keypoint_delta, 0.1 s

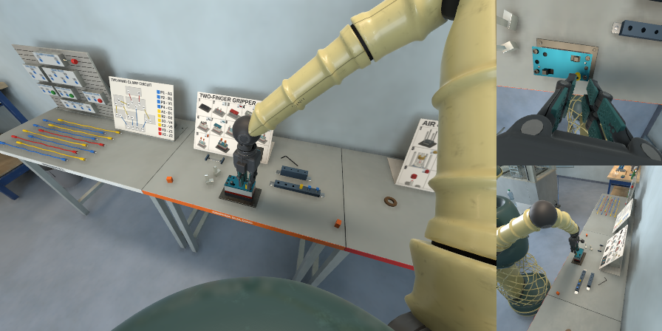R -4 563 476, 0 100 1, 89 0 -45, 21. Base. Head -6 45. Camera 705, 0 71 70, 100 0 0

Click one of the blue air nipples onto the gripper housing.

R540494504495500501505500499 B500500500
